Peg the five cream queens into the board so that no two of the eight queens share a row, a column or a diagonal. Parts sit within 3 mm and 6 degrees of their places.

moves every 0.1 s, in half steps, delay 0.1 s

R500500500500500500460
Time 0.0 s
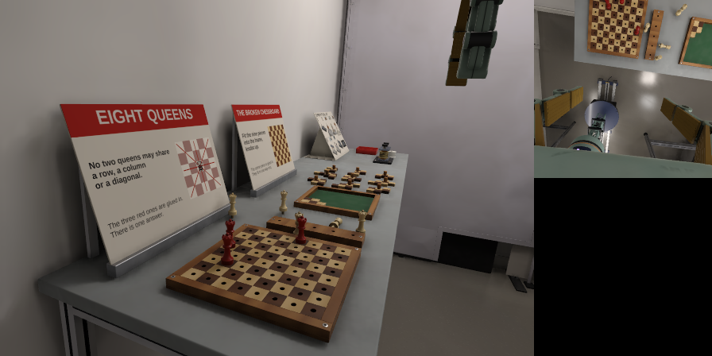C514 R577492383500600500541500591176e641329322

R497510510500500500460
R493528526500500500460
R487550545500500500460
R482564560500500500460
R480570567500500500460
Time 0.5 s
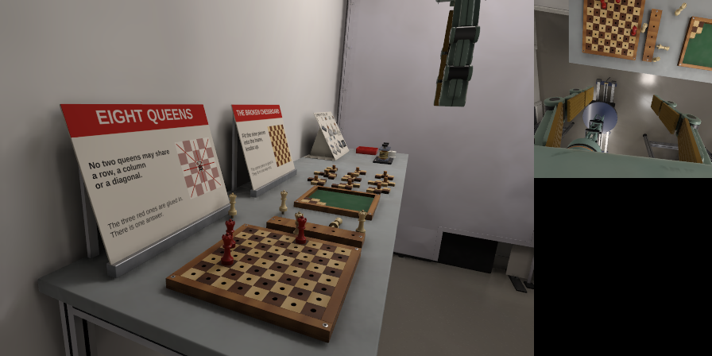C514 R574502392501600499541500591125e635336332

R480572572503500501460
R482572571503500503460
R481572569503500503460
R481574569505500502460
R481574569505500502473
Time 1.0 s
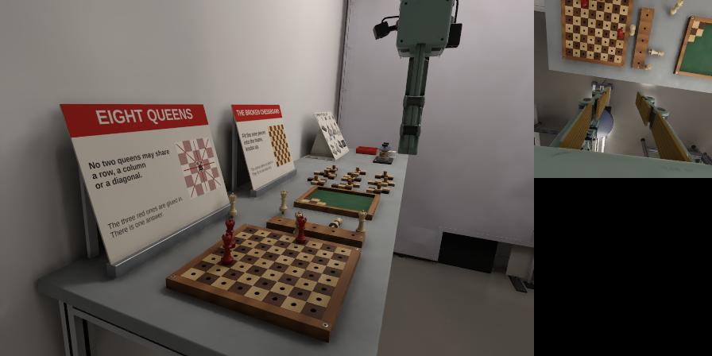C514 R570520409501600498541501591060e625350348

R479572570
R480572572
R481574569
R482576566
R484574559
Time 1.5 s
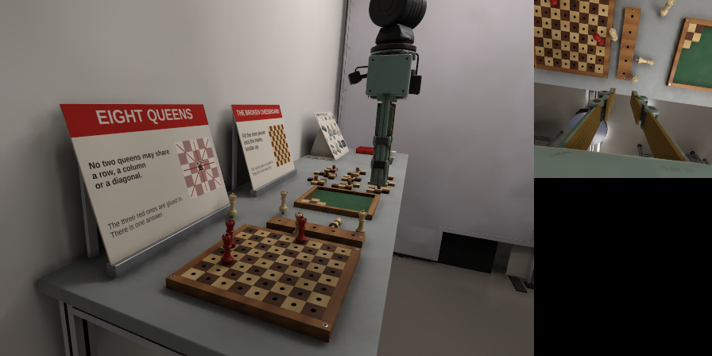C514 R564540428501600498541501591040e617369365

R486568548
R490556531
R497542514
R499524503
R498512501
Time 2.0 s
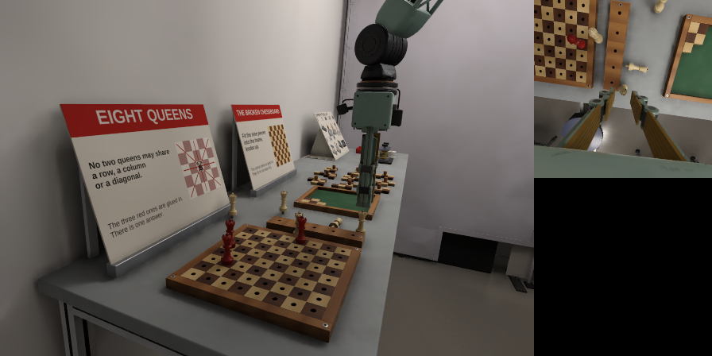C514 R562556437501600499541501591040e612384376

hold
hold
hold
hold
R500506500
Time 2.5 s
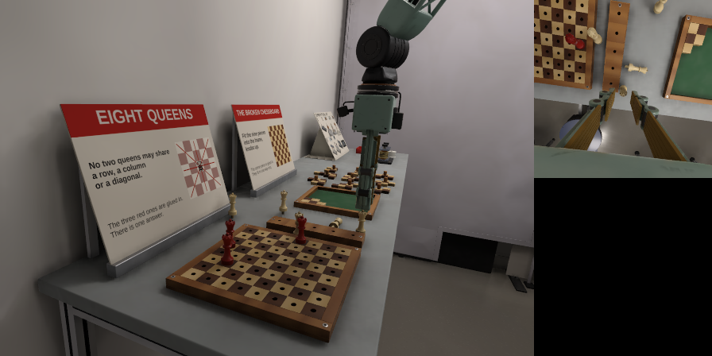C514 R561557437500600500541500591040e611385376

R500526500
R498546501
R499550503
R500538500
R500524500
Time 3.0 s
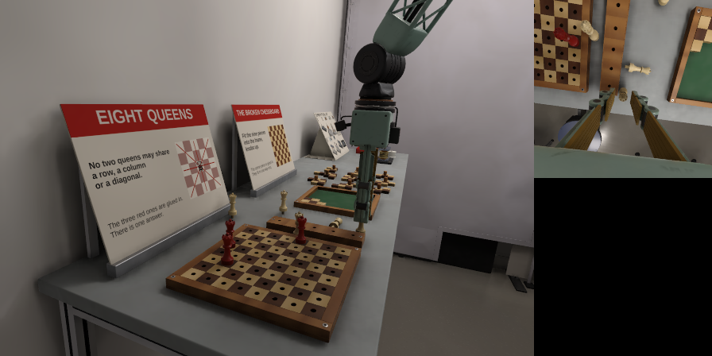C514 R561567438500600500541500591040e609392379

R500514500
R500506500
hold
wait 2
R500500500500500500460
hold
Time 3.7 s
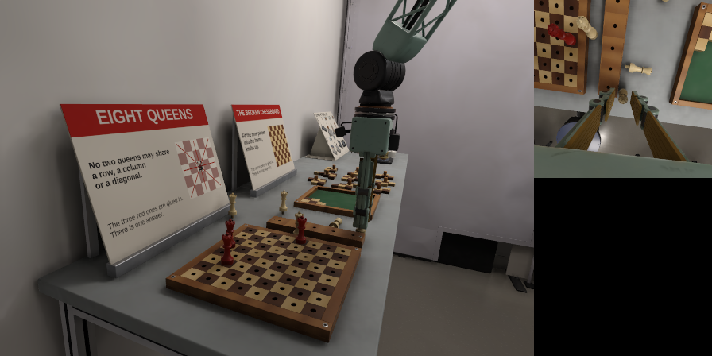C514 R561569438500600500541500591040e608393380

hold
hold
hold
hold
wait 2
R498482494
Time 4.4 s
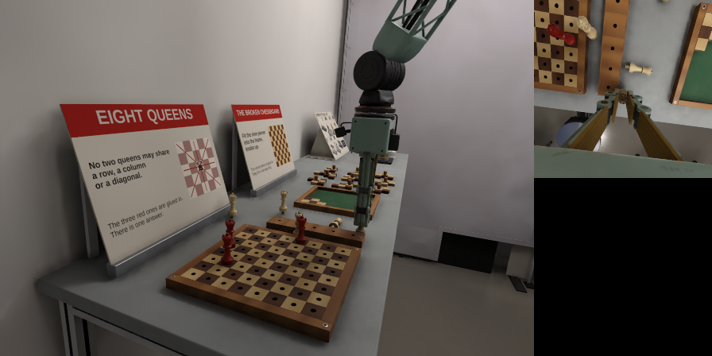C514 R561569438500600500541500591018e608393380

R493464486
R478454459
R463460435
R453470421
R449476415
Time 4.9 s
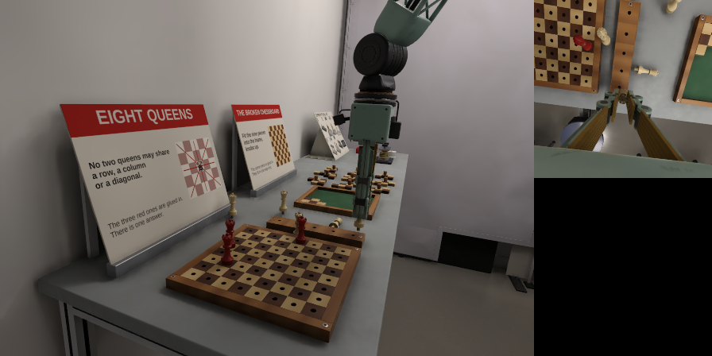C514 R555560427499600501541499591019e605383369

R449484410
R450488412
R455498421
R463508435
R477520462
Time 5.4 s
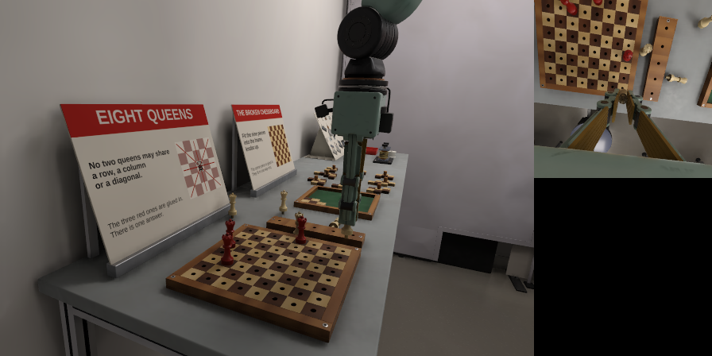C514 R542557404500600502541498591018e596379355

R491526486
R499522498
R503512501
hold
hold
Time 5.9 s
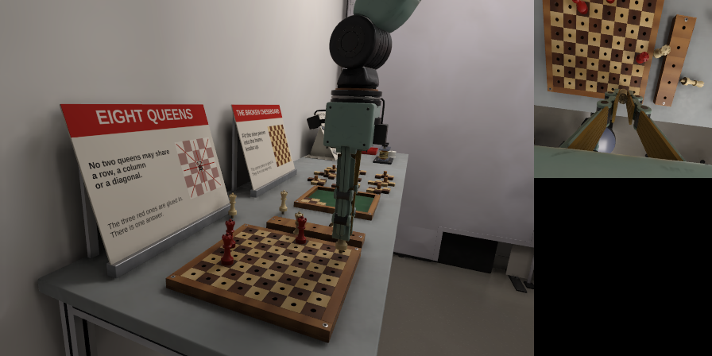C514 R540562400500600500541500591018e594382356

hold
hold
R500504500
R497510499
R497512499
R500510500
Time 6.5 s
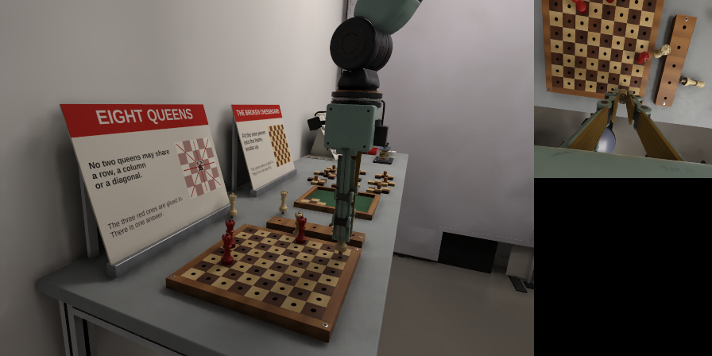C514 R540563400500600500541500591018e593382356

R500510500
R500512500
R500512500
R500512500
R500510500
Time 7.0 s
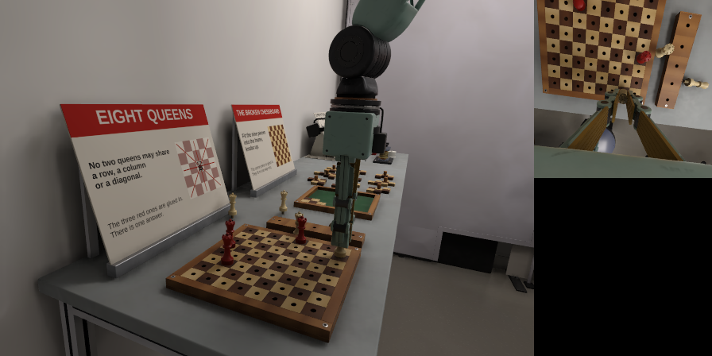C514 R540566400500600500541500591018e592384357

hold
hold
hold
R500500500500500500522
hold
hold
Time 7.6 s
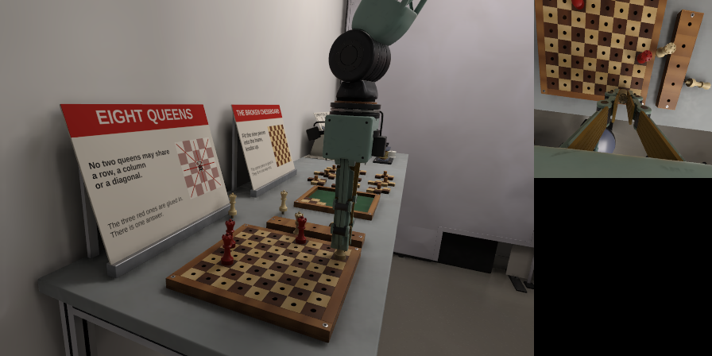C514 R540567400500600500541500591018e592385357

hold
hold
hold
R500488500
R499466503
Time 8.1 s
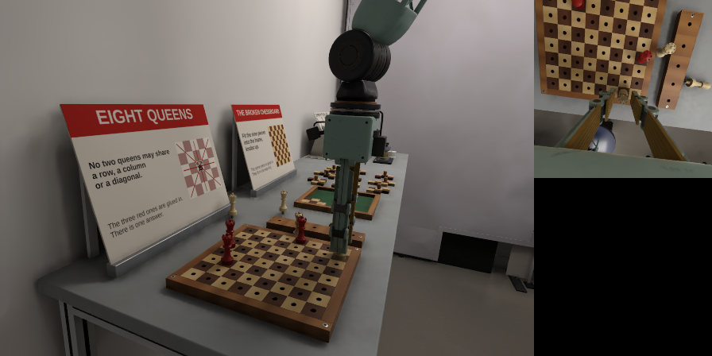C514 R540567400500600500541500591040e592385357

R493444511500508500500
R480436533500522500500
R466444553499532498500
R458466569497534499500
R452486578500536500500
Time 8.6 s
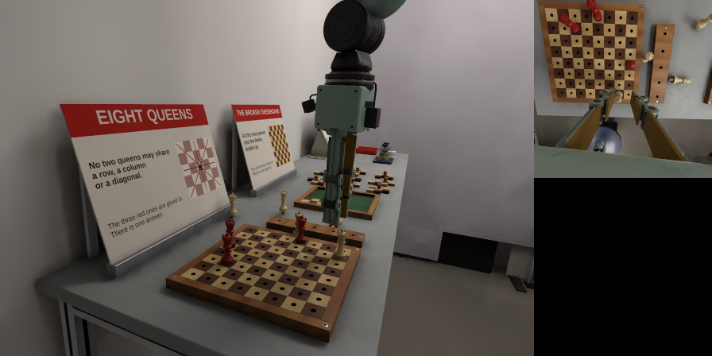C514 R536553407500600500553500585040e595380356

R449496581500536500500
R452504576501534502500
R458516569503532501500
R470526550503524503500
R481532524
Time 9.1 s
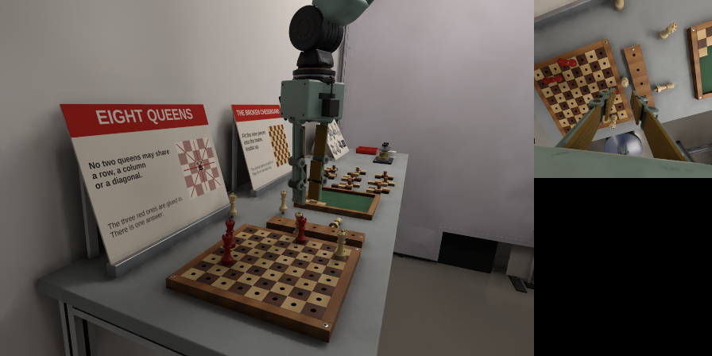C514 R522553429501600498579500561040e591398367

R495528508
R498516501
R500506500503500501500
R500502500
hold
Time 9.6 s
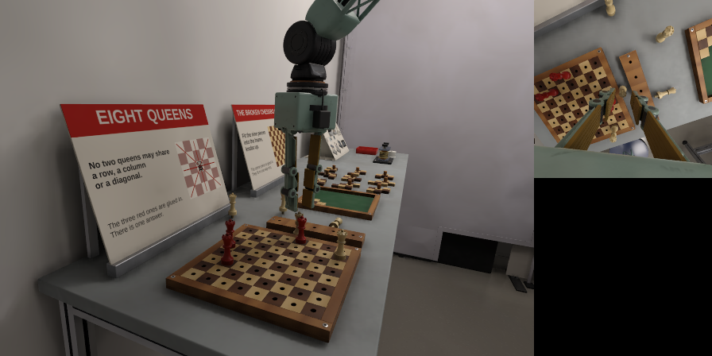C514 R521557431500600500581500559040e590400368

hold
hold
R499524498
R499546498
R500552500
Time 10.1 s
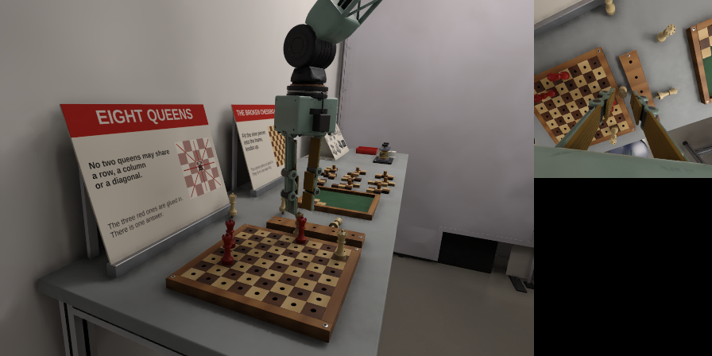C514 R521562430500600500581500559040e589403369

R500538500
R500522500
R500514500
hold
R500502500
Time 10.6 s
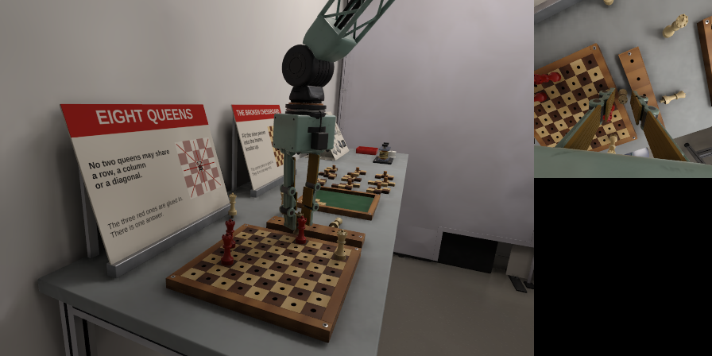C514 R521569430500600500581500559040e587407370

hold
hold
R500500500500500500460
hold
hold
hold
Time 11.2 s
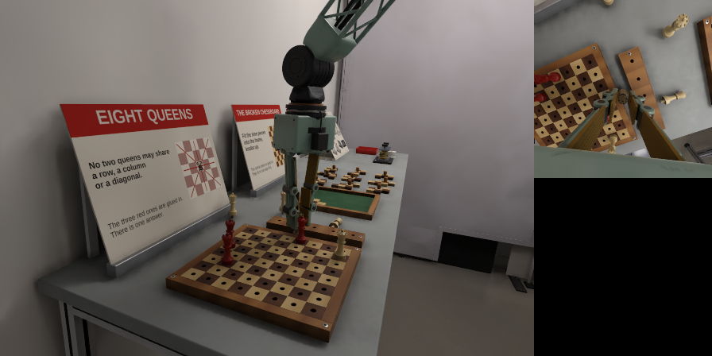C514 R521569430500600500581500559020e587407370

hold
hold
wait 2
R500482500
R499462498
R498440494
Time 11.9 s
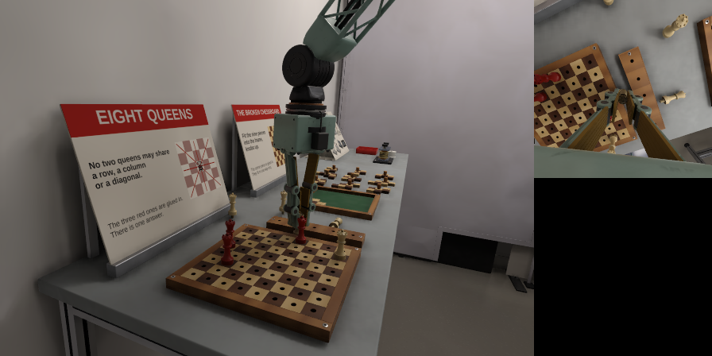C514 R521568431500600500581500559018e588406370

R494430489
R486424475
R476432460
R467456440
R461482429
